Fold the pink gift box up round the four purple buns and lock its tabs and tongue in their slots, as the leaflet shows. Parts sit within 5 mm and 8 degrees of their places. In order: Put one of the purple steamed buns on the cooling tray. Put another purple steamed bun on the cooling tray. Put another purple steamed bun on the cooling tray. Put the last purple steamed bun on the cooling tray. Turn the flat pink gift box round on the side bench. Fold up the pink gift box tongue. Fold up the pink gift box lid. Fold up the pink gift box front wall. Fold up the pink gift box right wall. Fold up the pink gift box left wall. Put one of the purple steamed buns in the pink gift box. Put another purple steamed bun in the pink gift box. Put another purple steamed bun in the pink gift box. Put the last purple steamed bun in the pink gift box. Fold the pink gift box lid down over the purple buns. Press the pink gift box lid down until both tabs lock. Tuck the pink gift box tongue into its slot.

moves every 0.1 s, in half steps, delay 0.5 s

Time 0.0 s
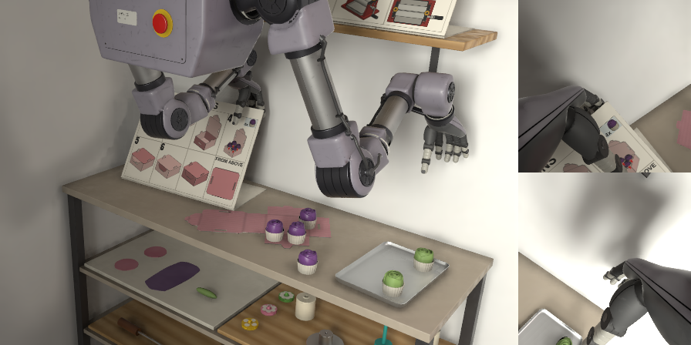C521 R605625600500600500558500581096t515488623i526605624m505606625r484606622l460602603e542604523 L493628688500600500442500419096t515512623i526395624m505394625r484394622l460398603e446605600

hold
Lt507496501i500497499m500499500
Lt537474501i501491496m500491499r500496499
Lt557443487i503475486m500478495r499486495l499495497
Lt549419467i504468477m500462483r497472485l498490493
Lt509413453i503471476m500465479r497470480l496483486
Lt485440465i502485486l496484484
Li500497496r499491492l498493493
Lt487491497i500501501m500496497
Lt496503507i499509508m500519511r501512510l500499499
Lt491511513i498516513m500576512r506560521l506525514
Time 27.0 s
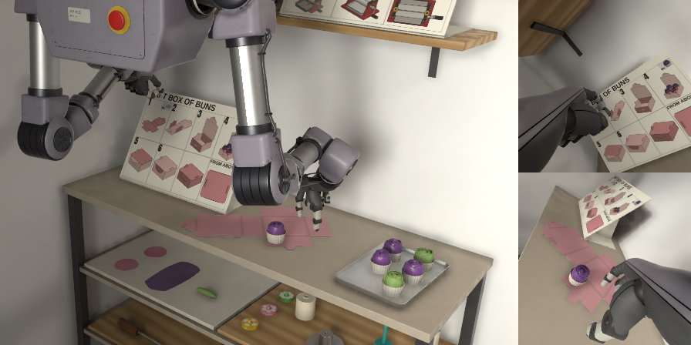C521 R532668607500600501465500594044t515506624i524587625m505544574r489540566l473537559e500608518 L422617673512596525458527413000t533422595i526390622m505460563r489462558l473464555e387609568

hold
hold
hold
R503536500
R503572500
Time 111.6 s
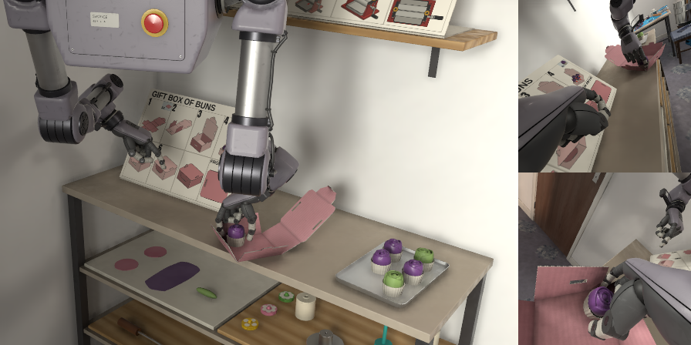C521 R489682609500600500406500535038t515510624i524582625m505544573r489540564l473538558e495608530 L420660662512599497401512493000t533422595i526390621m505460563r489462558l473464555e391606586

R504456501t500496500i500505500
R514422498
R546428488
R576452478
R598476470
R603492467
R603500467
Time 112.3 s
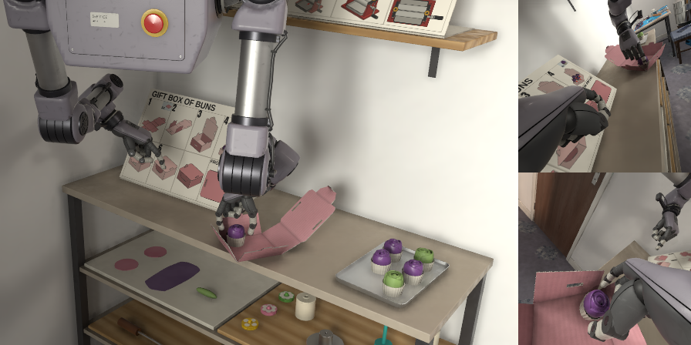C521 R489675609500600501406500535042t515507624i524586626m505544574r489540566l473537559e495608529 L420660662512599497401512493000t533422595i526390621m505460563r489462558l473464555e391606586

R600500470
R602500471
R602502471
R603504469
R603502469
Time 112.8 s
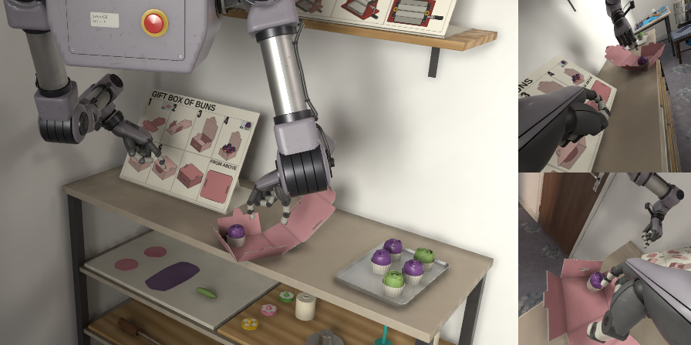C521 R514667601500600500406500535044t515506624i524587625m505544574r489540566l473537559e529599518 L420660662512599497401512493000t533422595i526390621m505460563r489462558l473464555e391606586

R599500471
R600500470
R599500469
R600500470
R599498471
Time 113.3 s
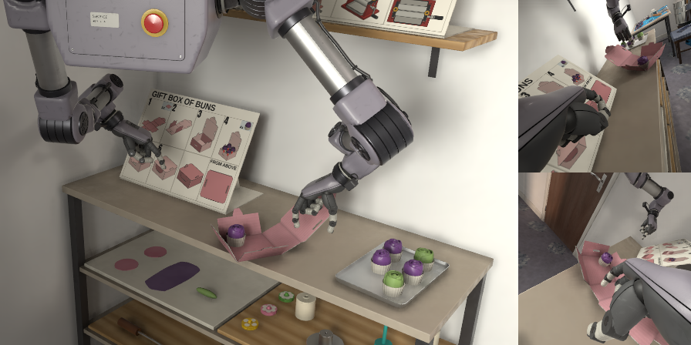C521 R539667594500600500406500535044t515506624i524587625m505544574r489540566l473537559e555583517 L420660662512599497401512493000t533422595i526390621m505460563r489462558l473464555e391606586

R589498474
R558498482
hold
hold
hold
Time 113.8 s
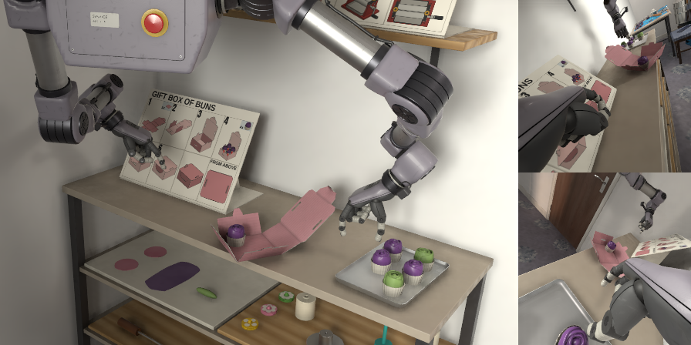C521 R569667585500600501407499536044t515506624i524587625m505544574r489540566l473537559e572564524 L420660662512599497401512493000t533422595i526390621m505460563r489462558l473464555e391606586

hold
hold
hold
hold
R498502499 L498500499
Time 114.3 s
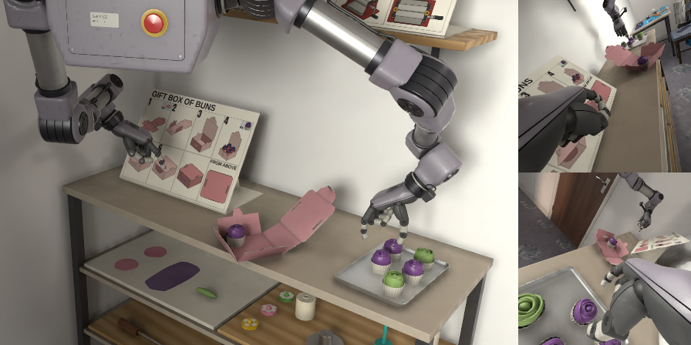C521 R576666583499600500406499535044t515506624i524587625m505544574r489540566l473537559e573563526 L420660662512599497401512493000t533422595i526390621m505460563r489462558l473464555e391606586

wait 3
R502534497
R501568496
R494572498 L497500500
R497558498
R501532498
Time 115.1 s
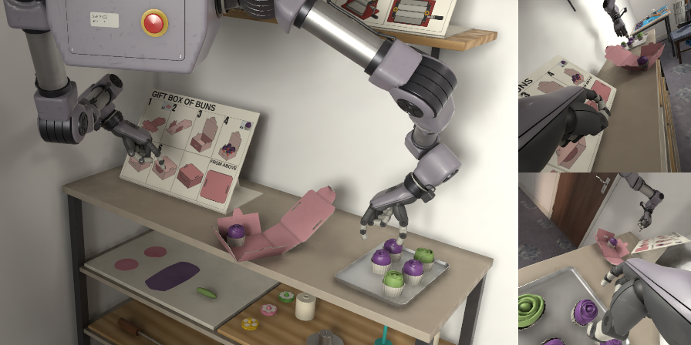C521 R576667583500600500406500535044t515506624i524587625m505544574r489540566l473537559e573563526 L419660662512599497401512493000t533422595i526390621m505460563r489462558l473464555e391606586

hold
hold
Rt500502500i500498500
Rt500505500i499494500
Rt500509500i499491500
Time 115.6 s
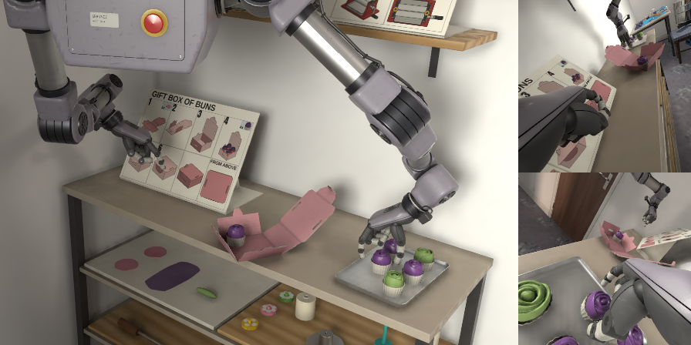C521 R576681582499600500407499535044t515506624i524587625m505544574r489540566l473537559e563580530 L419660662512599497401512493000t533422595i526390621m505460563r489462558l473464555e391606586

Rt500510500i499490500
Rt500510500i499489500
Rt500508500i499495500
Rt501498500i500498500
Rt501500499i500497499m500500498r500500498l500501498
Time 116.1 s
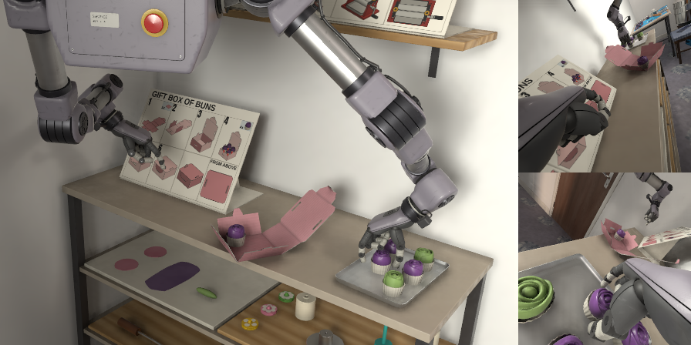C521 R576682582500600500406500535036t515511624i524581626m505544574r489540566l473537559e563580530 L419660662512599497401512493000t533422595i526390621m505460563r489462558l473464555e391606586

Rt501503499i500493499m500500497r500500497l500500498
Rm500500497r500500497l500500498
Rt500505500i500496500m500500497r500500497l500500498
Rm500500497r500501498
Rr500501498
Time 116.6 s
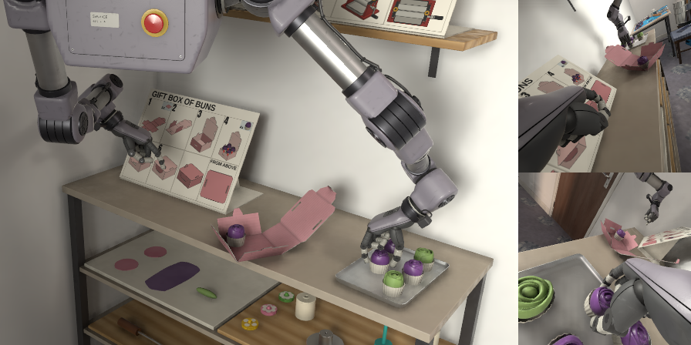C521 R576681582500600500406500535030t515514624i523575626m505544574r489540566l473538559e563580530 L419660662512599497401512493000t533422595i526390621m505460563r489462558l473464555e391606586

R499492502i500495499l500501499
R494456501
R485422503
R449432506
R410462513
R391486516
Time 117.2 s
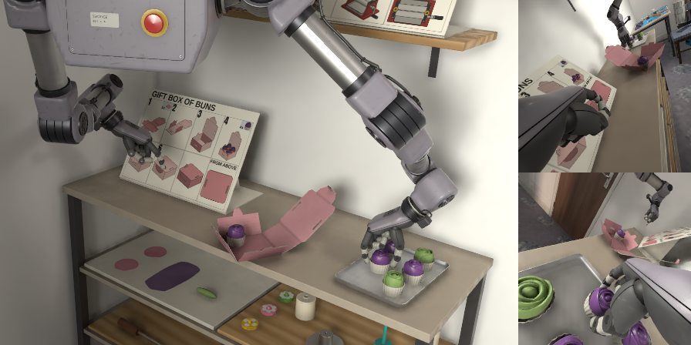C521 R576681582500600500407499535029t515515624i523575626m505544569r488541561l473538556e563579529 L419660662512599497401512493000t533422595i526390621m505460563r489462558l473464555e391606586

R392496517
R395498517
R395498517
R397498518
R397498518
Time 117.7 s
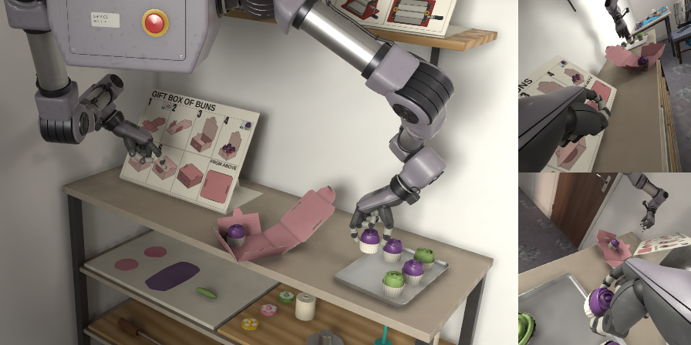C521 R562668584500600500406500535029t515515624i523574626m505544568r488541561l473539555e570565521 L419660662512599497401512493000t533422595i526390621m505460563r489462558l473464555e391606586

R395500519
R395504519
R394504518
R392502517
R395500517
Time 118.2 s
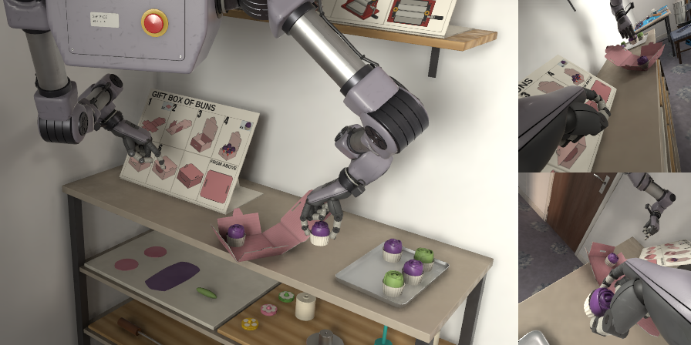C521 R534667589500600500406500535029t515515624i523574626m505544568r488541561l473539555e552582512 L420660662512599497401512493000t533422595i526390621m505460563r489462558l473464555e391606586

R402500517
R437500512
R479498504
hold
R501500498
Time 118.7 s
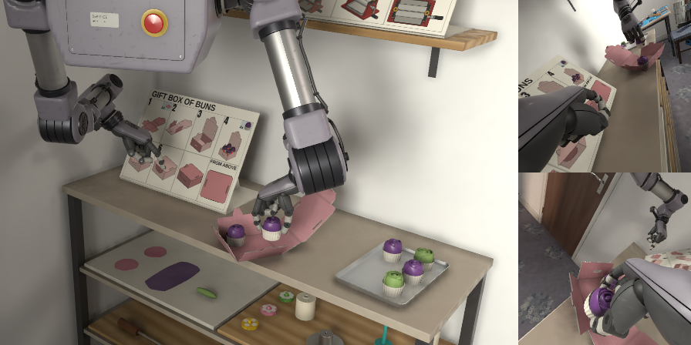C521 R508668593500600500407500536029t515515624i523574626m505544568r488541561l473539555e523598511 L419660662512599497401512493000t533422595i526390621m505460563r489462558l473464555e391606586

hold
hold
R500534497
R498566496
R497566498
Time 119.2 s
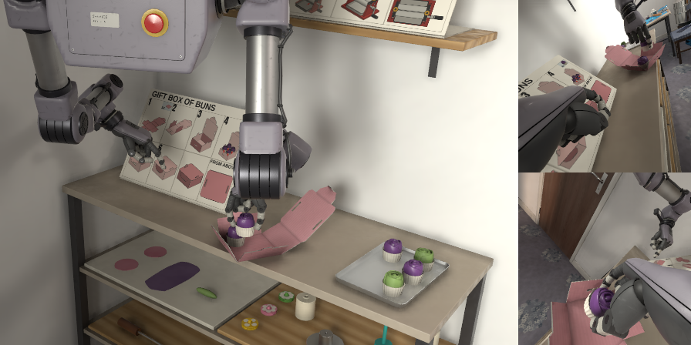C521 R495668595500600500406500535029t515515624i523574626m505544568r488541561l473539555e502603513 L420660662512599497401512493000t533422595i526390621m505460563r489462558l473464555e391606586

R500546500t501503500i500497500
R502524501t500501500i500499500
R500508500t500499500i500501500
hold
Rt500499500i500501500
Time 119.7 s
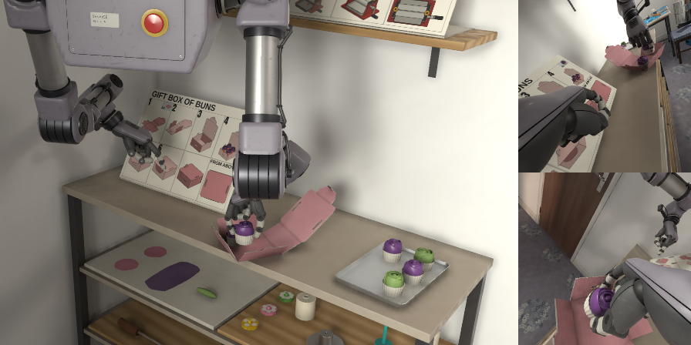C521 R494677595499600500406500535029t515515624i523574626m505544568r488541561l473539555e501604516 L419660662512599497401512493000t533422595i526390621m505460563r489462558l473464555e391606586

Rt500499500i500501500
Rt500497500i500503500
Rt500495500i500506500m500500502r500500502l500500501
Rt500497500m500500504r500499503l500499503
Ri500504500m500500504r500499504l500499503
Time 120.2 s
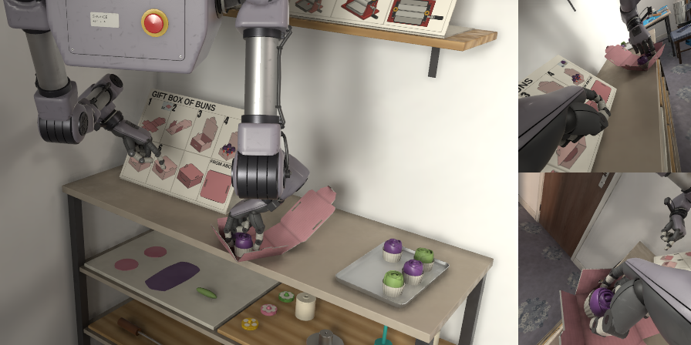C521 R494682595500600500406499535031t514514624i523576626m505544568r488541561l473539555e501604517 L419660662512599497401512493000t533422595i526390621m505460563r489462558l473464555e391606586

Rm500500503r500499503l500499503
Rt501501500m500500502r500500502
hold
Rr500500501
hold
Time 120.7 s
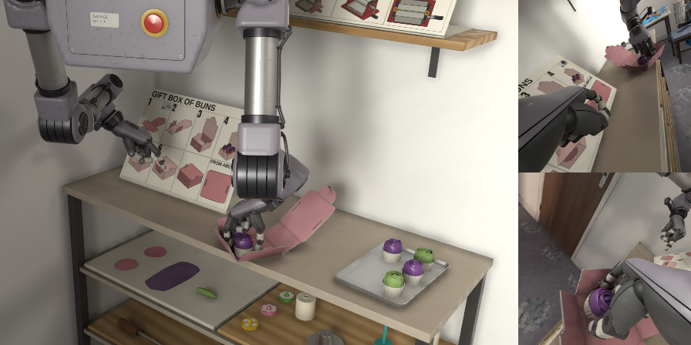C521 R494682595500600500406500535038t514509624i524581626m505543570r489541562l473538556e501604517 L419660662512599497401512493000t533422595i526390621m505460563r489462558l473464555e391606586

R503492500t500498500i500502500
R508458499500498500500t500496500i501504500
R522426497499494502500
R555428492495488503500
R584448490492484504500
R601466488492484504500t500499500
R606478492493488505500
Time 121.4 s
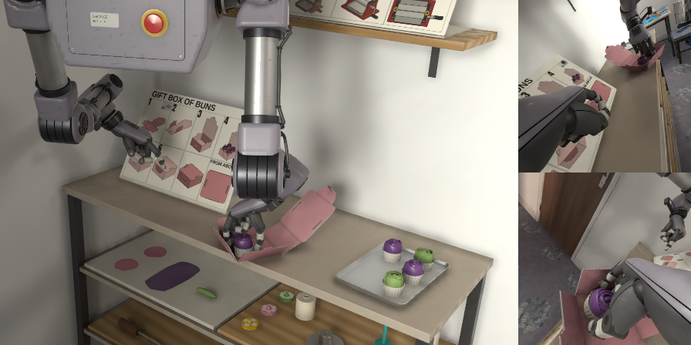C521 R494681595500600500406500535038t515510624i524583626m505543574r489540566l473537559e501604517 L419660662512599497401512493000t533422595i526390621m505460563r489462558l473464555e391606586

R608488496493492505500
R607494500
R603496502499500502500
R604498503499502502500
R607498506500504500500
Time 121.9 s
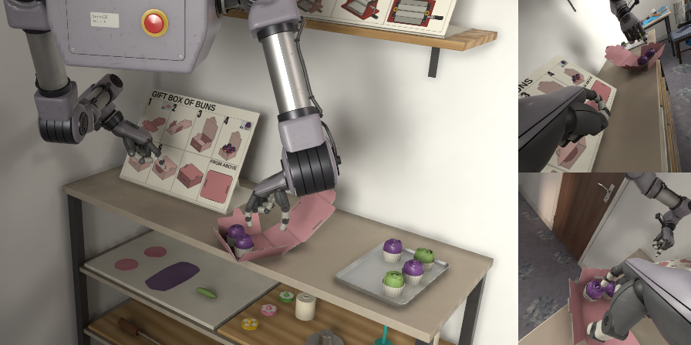C521 R513665592497600495403499524044t515506624i524586626m505543574r489540566l473537559e537594515 L419660662512599497401512493000t533422595i526390621m505460563r489462558l473464555e391606586

R607500506501506498500
R605502506502506497500
R602502509504508495500
R601506511505510497500
R598510514505510497500
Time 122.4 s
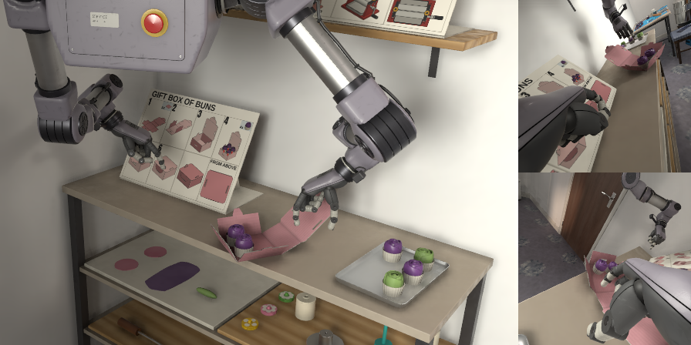C521 R542663592495600492403497523044t515506624i524587626m505543574r489540566l473537559e562578524 L419660662512599497401512493000t533422595i526390621m505460563r489462558l473464555e391606586

R597512516507510495500
R590510515508510493500
R558508507
R519504502501502498500
hold
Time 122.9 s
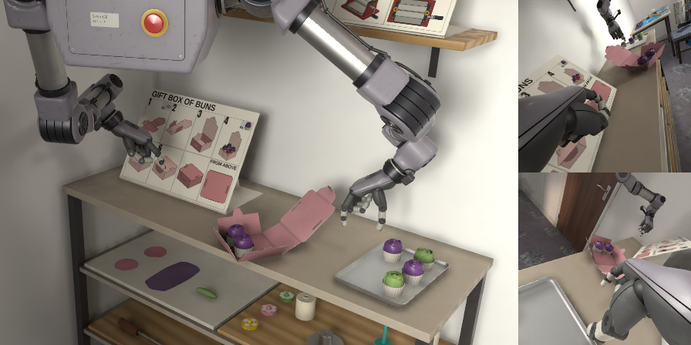C521 R571664595497600496405498530044t515506624i524587626m505543574r489540566l473537559e569573533 L420660662512599497401512493000t533422595i526390621m505460563r489462558l473464555e391606586

hold
hold
hold
R503534500
R504568498
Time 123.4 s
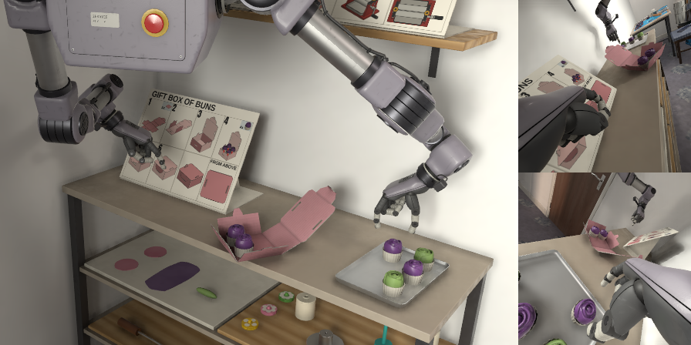C521 R586666598499600501407499536044t515506624i524587626m505543574r489540566l473537559e569575539 L419660662512599497401512493000t533422595i526390621m505460563r489462558l473464555e391606586

R497572500500500500500
R499558502
R502532501
R500510500
R501502498
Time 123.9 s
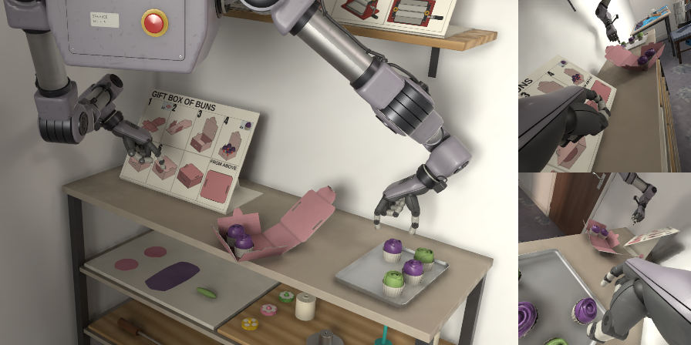C521 R587669597500600500407500535044t515506624i524587626m505543574r489540566l473537559e567577541 L420660662512599497401512493000t533422595i526390621m505460563r489462558l473464555e391606586

Rt500501500i500499500
Rt500504500i500495500
Rt500508500i499492500
Rt500510500i499490500
Rt500510500i499489500
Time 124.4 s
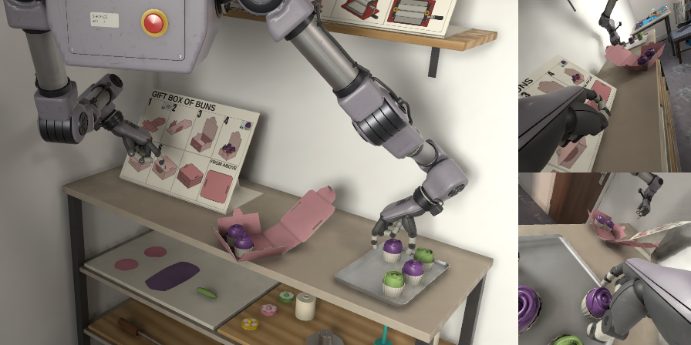C521 R587681597499600501407499536044t515506624i524587626m505543574r489540566l473537559e560585552 L420660662512599497401512493000t533422595i526390621m505460563r489462558l473464555e391606586

Rt500508500i500495500
Rt500497500i500499500
Rt501500500i500496499m500500499r500500498l500500499
Rm500500497r500500497l500500498
Rt500505499i499494499r500500497l500500497
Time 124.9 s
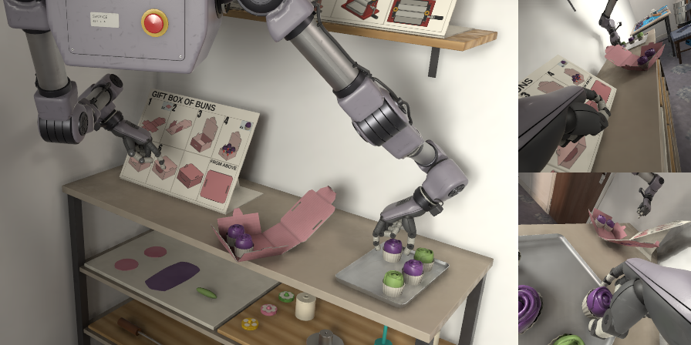C521 R587681597500600500407500535033t515513624i523579626m505543574r489540566l473537559e560585552 L419660662512599497401512493000t533422595i526390621m505460563r489462558l473464555e391606586

Rm500500497r500500497
Rm500500497r500501498l500501498
Rr500501498
R500492500t501504500
R497458500
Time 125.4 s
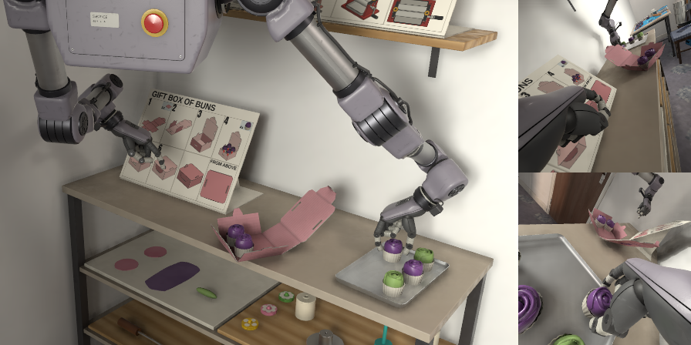C521 R587681597500600500407500535030t515514625i523574625m505544573r489540564l473537558e560585552 L419660662512599497401512493000t533422595i526390621m505460563r489462558l473464555e391606586

R492424501
R475408503500500500500
R455410508
R437420512
R426432516
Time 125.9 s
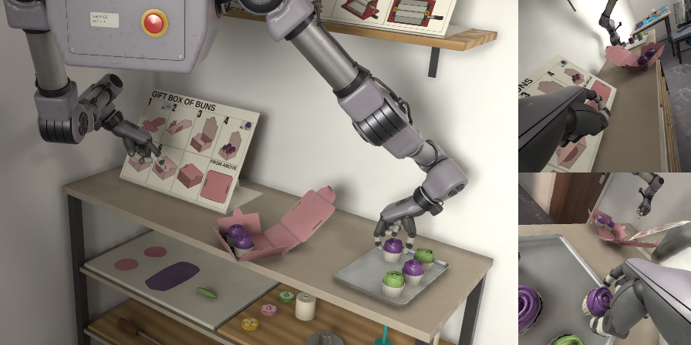C521 R586680597500600501406500535029t514514624i523574625m505544568r488541561l473538555e560585551 L419660662512599497401512493000t533422595i526390621m505460563r489462558l473464555e391606586

R414452519
R401470521
R397488521
R394496521
R396498522
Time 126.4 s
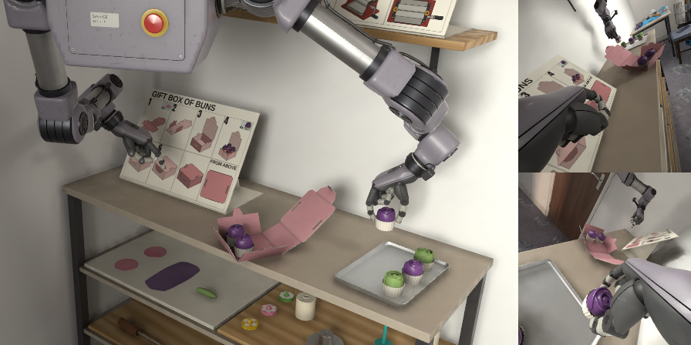C521 R576657599501600500406501535029t515514624i523573625m505544568r488541561l473538555e575562531 L420660662512599497401512493000t533422595i526390621m505460563r489462558l473464555e391606586

R399498525
R401498526
R402500524
R403504523
R403508523
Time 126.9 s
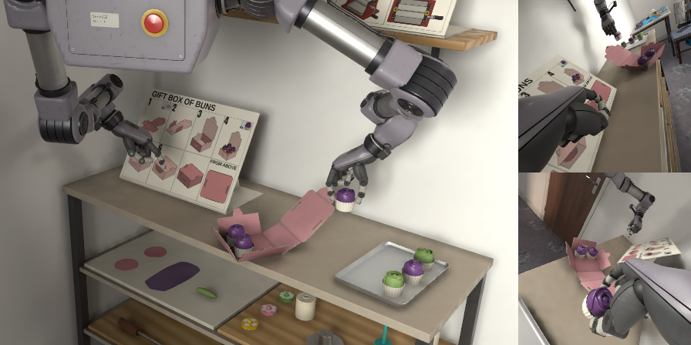C521 R552651604500600500407500536029t515514624i523573625m505544568r488541561l473538555e573565527 L420660662512599497401512493000t533422595i526390621m505460563r489462558l473464555e391606586

R408526519
R415546517
R426566516
R442574513
R468548505500500500500
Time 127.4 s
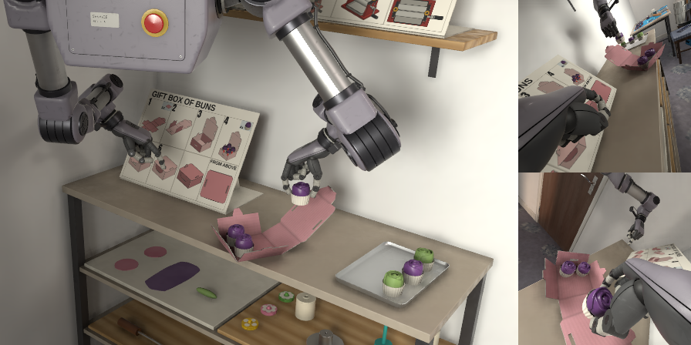C521 R522652612500600501407500536029t515514624i523573625m505544568r488541561l473538555e541597526 L420660662512599497401512493000t533422595i526390621m505460563r489462558l473464555e391606586

R489514501
hold
hold
R500500500
hold
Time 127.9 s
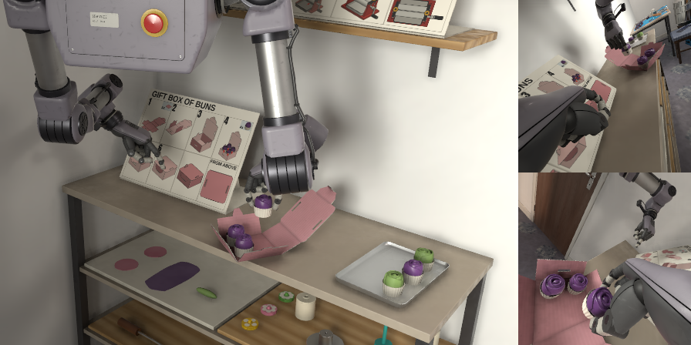C521 R503666616499600500407499536029t515514624i523573625m505544568r488541561l473538555e511608533 L419660662512599497401512493000t533422595i526390621m505460563r489462558l473464555e391606586

hold
hold
R502500501
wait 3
R497536498
R494570495
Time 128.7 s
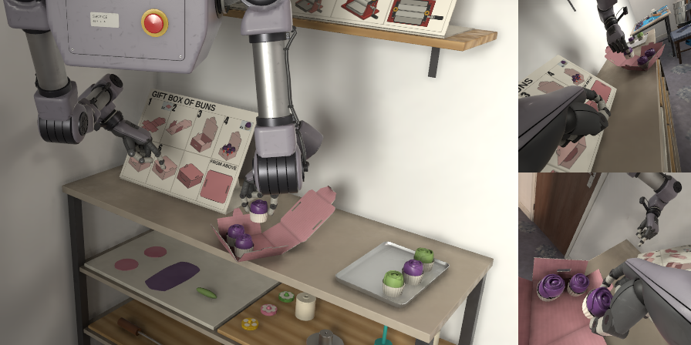C521 R503667616500600500407500536029t515514624i523573625m505544568r488541561l473538555e511608533 L419660662512599497401512493000t533422595i526390621m505460563r489462558l473464555e391606586

R491572495
R496552499t501503500i500497500
R500528500t500501500i500499500
Rt500499500i500501500
hold
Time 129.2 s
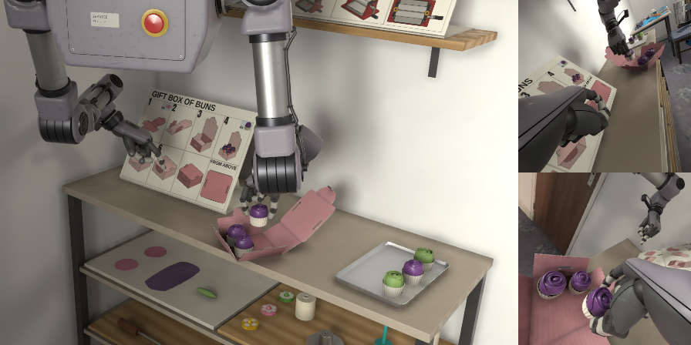C521 R502675616499600500407499536029t515514624i523573625m505544568r488541561l473538555e509608534 L419660662512599497401512493000t533422595i526390621m505460563r489462558l473464555e391606586

Rt500499500i500501500
Rt500499500i500501500
Rt500497500i500503500
Rt500495500i501507500m500500502r500500502l500500501
Rt500497500m500500504r500499503l500499503
Rt500499500m500500504r500499504l500499503
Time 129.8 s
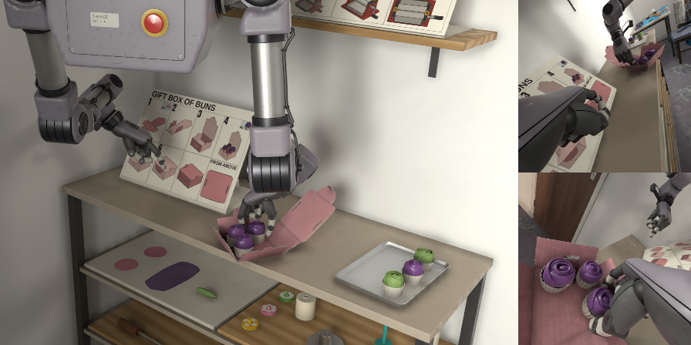C521 R502682615500600500407500536032t515513624i523575626m505544568r488541561l473538555e508609536 L419660662512599497401512493000t533422595i526390621m505460563r489462558l473464555e391606586

Rt500501500m500500503l500500503
Rm500500502r500500502
Rl500500501
Rr500500501
hold
R500494500t500498500i500502500
R504458498t500496500i500505500
